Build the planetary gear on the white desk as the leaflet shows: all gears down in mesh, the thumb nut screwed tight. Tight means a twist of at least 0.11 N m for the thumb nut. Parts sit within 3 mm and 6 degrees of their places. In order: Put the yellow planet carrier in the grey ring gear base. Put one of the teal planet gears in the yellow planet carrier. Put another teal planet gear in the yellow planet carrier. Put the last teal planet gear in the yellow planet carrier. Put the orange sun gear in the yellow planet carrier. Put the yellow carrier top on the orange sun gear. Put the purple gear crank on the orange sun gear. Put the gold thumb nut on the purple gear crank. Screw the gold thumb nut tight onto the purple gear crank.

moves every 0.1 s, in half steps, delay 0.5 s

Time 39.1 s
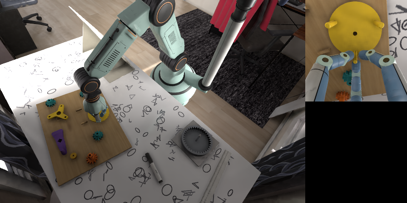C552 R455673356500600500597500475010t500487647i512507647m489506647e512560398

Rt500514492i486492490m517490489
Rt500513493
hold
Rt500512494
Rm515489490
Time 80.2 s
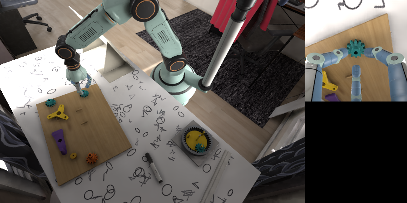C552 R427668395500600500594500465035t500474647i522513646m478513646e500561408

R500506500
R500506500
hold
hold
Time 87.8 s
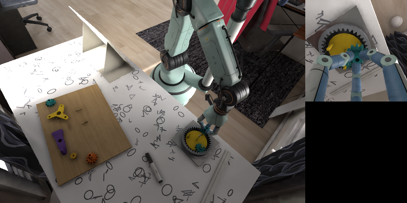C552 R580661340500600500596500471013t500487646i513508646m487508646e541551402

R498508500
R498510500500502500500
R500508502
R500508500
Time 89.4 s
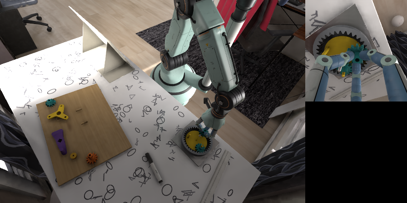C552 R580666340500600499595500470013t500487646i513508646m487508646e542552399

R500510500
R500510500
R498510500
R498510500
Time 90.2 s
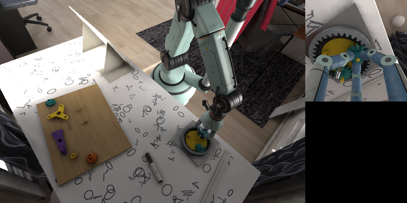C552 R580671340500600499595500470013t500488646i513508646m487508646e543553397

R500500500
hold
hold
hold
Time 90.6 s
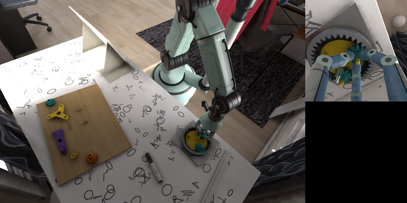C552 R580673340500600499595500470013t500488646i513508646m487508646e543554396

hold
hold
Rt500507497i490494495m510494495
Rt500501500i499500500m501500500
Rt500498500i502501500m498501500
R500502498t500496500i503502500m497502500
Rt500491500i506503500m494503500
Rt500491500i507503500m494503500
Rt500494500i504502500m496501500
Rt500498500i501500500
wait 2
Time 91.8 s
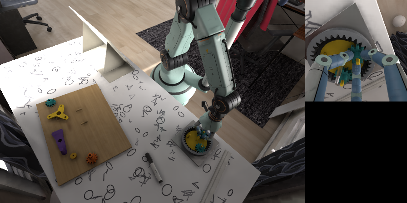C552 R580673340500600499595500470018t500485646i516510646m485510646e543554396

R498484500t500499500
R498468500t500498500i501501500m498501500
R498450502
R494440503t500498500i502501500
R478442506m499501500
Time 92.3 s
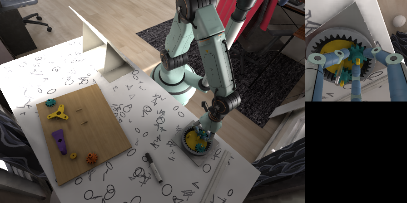C552 R580673340500600499595500470031t500477646i521512646m480511646e543554396

R461452508
R439470512
R423488515500502500500
R413498516
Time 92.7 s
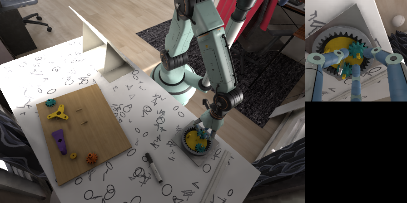C552 R579666340500600499595500470033t500475646i521512646m479512646e541552400

R413500518
R414500520
R412500520500502502500
R409500519
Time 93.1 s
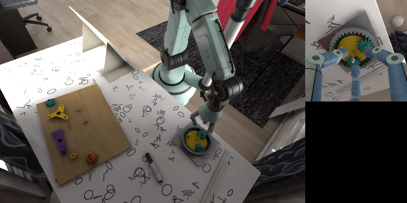C552 R571656342500600499595499470035t500474646i522513646m478513646e536550409

R407500519
R409502519
R411502518502502502500
R415502520
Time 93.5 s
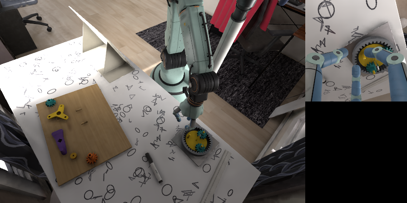C552 R552656345501600499595499469036t500474646i522513646m478513646e533548418

R414502520500502504500
R411502518
R409502515
R409502515500502502500
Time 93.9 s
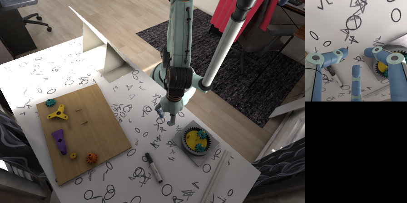C552 R533656350501600499595498468036t500474646i522513646m478513646e534547424

R409502517
R409502517
R411504516
R411502518502502502500
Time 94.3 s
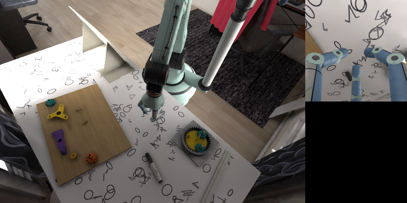C552 R514656354501600499594499467036t500474646i522513646m478513646e536547424

R411500518
R411500516
R411502514500502502500
R409504517
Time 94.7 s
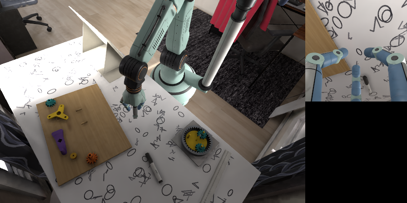C552 R494656357501600499594499466036t500474646i522513646m478513646e536547419

R407504519
R409502519
R412502520500502502500
R412502520
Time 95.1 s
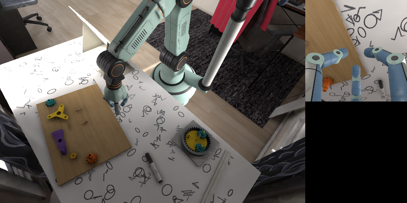C552 R475656361501600499594499465036t500474646i522513646m478513646e530550412

R411502518
R409502519
R409504519502502502500
R409502519
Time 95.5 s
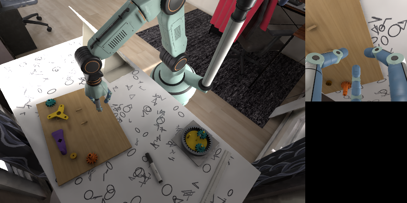C552 R455657365501600499593499464036t500474646i522513646m478513646e520554406

R409502519500502502500
R407502519
R409504519
R411502516
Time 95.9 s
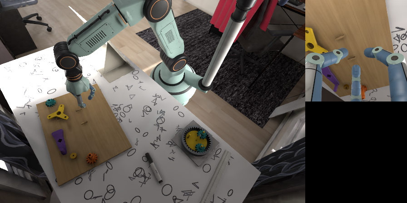C552 R436657369501600499593499464036t500474646i522513646m478513646e508559403

R413498514500502502500
R417504516
R425514515
R445528513500502500500
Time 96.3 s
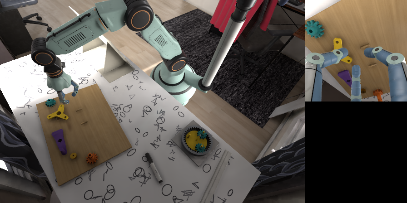C552 R416657373501600500593499462036t500474646i522513646m478513646e493569402

R467538509
R484542503
R496536500
R502522498
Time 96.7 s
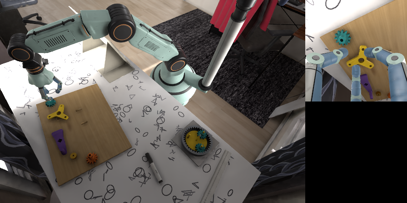C552 R397658376500600500592500462036t500474646i522513646m478513646e479582402

hold
R500500500
hold
R500502500
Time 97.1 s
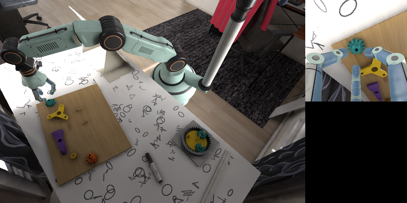C552 R389665378501600500592499461036t500474646i522513646m478513646e471592403

R502510500
R502518500
R502522498
R502522498
R502516498
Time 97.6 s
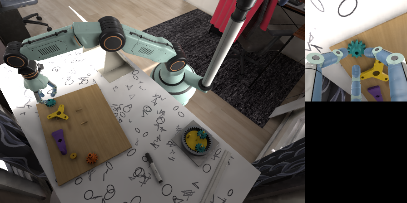C552 R389668378500600500592500461036t500474646i522513646m478513646e471592402

R500510500
R498508502
R498506502
R500504500
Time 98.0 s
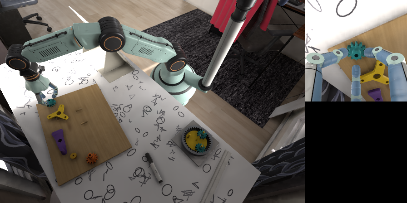C552 R389671378500600500592500461036t500474646i522513646m478513646e471593402

hold
hold
hold
Rt500505500i496498500m504498500
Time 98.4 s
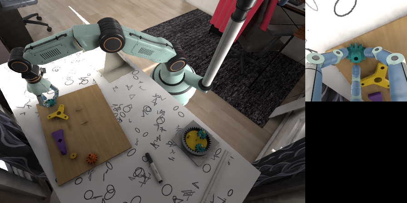C552 R389674378500600500592500461036t500474646i522513646m478513646e470593402

hold
hold
Rt500505500i496498500m504498500
Ri496498500m504498500
Rt500505500i496498500m504498500
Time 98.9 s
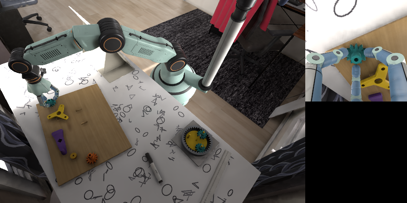C552 R389674378500600500592500461035t500474646i522513646m478513646e470593402

Rt500505500i496498500m504498500
Rt500505500i496498500m504498500
Rt500501500i496498500m501499500
Rt500503498i496497497m504497497
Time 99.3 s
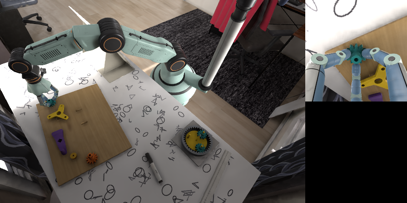C552 R389674378500600500592500461024t500481646i518510646m482510646e470593402

Rt500509495i488493493m512492493
Rt500514492i484490489m518490489
Rt500511495i488493493m514492493
hold
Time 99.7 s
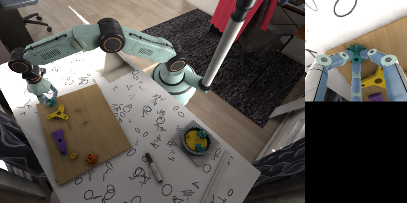C552 R389674378500600500592500461017t500485647i514509647m486509647e470593402

hold
Rm514492492
hold
hold
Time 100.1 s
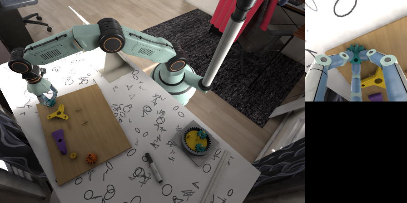C552 R389674378500600500592500461014t500486646i513507645m486508646e470593402

R500494500
R500486500
R502476502
R506470501
R508466499
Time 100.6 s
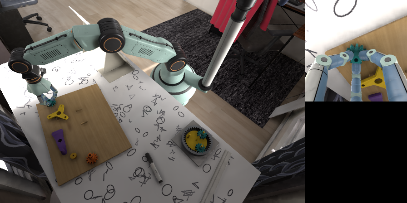C552 R389674378500600500592500461014t500486646i513507645m486508646e470593402

R506468499
R502480500
R500492500
hold
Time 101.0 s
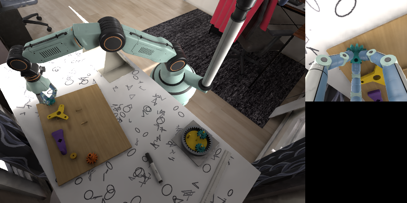C552 R389671378500600500592500461014t500486646i513507645m486508646e471592402

hold
R512490499
R526478496
R539468492
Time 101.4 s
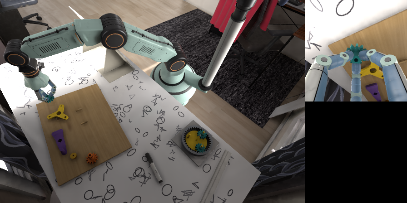C552 R390665378500600500592500461014t500486646i513507645m486508646e473589402

R551466491i488495494
R563470488t500511494m514491491
R575478483500498500500t500512494i487493493m515490491
R581488480t500513493i485492491m517489489
R585494480500498500500t500515492i483491490m519488488
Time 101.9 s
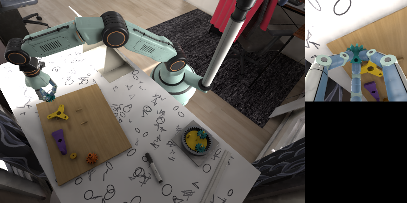C552 R393663377500600500592500461014t500486646i513507645m486508646e475586402

R585498480500498498500
R585498480500498498500
R586498478500498498500
R586498478
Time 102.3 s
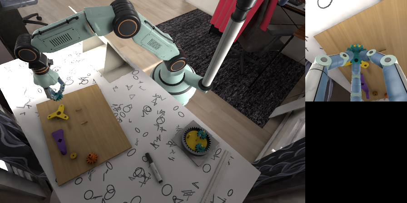C552 R406657375500600500592500461014t500486646i513508645m486508646e487574402

R584498478500498500500
R584498478
R584498478500498498500
R582498478500496498500
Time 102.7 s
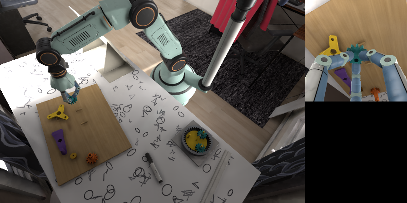C552 R425656371499600500593500463013t500487646i512508645m486508646e500564402

R582498476m520489487
R584500476
R584502476498498498500
R584500476
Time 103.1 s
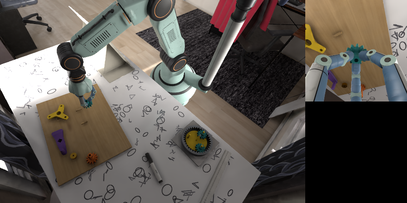C552 R444656366499600500593501464013t500487646i512508645m486508646e513557404

R584500478500498498500
R587500482
R586500480500498500500
R585500480
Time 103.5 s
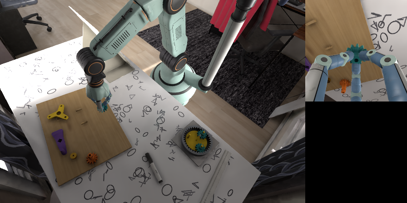C552 R462656361499600500594501465013t500487646i512508645m486508646e524552408

R584500478500498498500
R586500476
R586500476498496498500
R588500476
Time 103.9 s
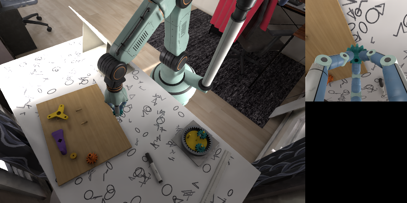C552 R481656356499600499594501467013t500487646i512508645m486508646e531549413

R584500476
R584500476500498498500
R584498478
R583498480500498498500
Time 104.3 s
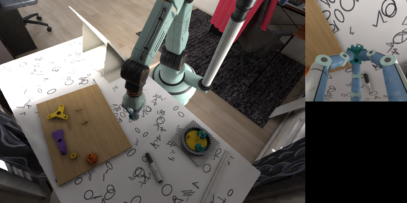C552 R499656352498600499595501468013t500487646i512508645m486508646e535548418

R585498480
R586498478500498498500
R586498478
R584498478500498498500
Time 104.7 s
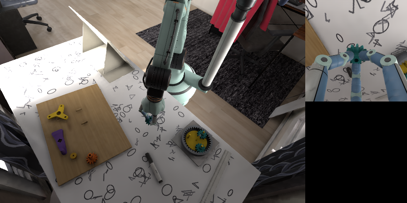C552 R518656347498600499595501470013t500487646i512508645m486508646e535547420

R584500476500496498500
R582504476
R569514482
R553524485
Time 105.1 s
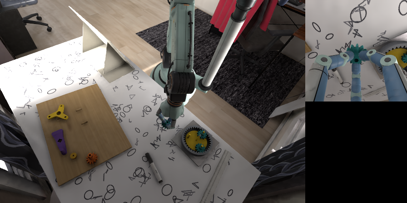C552 R537655343498600499596501471013t500487646i512508645m486508646e533548418

R535532491
R518532496
R506520499
hold
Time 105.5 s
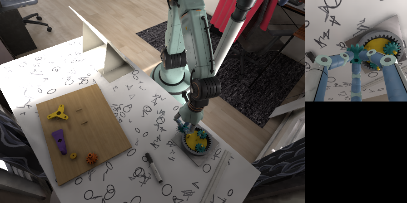C552 R555656338498600499596502473013t500487646i512508645m486508646e534549411

hold
hold
R500500500498498500500
R498500500498496500500
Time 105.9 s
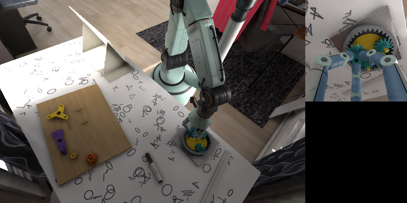C552 R563662336498600499596501473013t500487646i512508645m486508646e537551404

R498502500498494498500
R496502500498494498500
R498502500t499514492i484492491m521489487
R500504500500498500500
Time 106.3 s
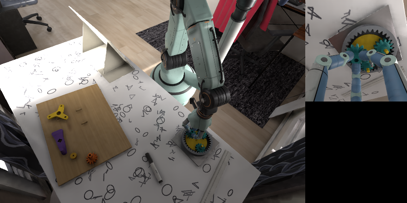C552 R563663336499600498596501473013t500487646i512508645m486508646e537551404

R500508500
R500508500
R500506500
R500506500t499513493m520488487
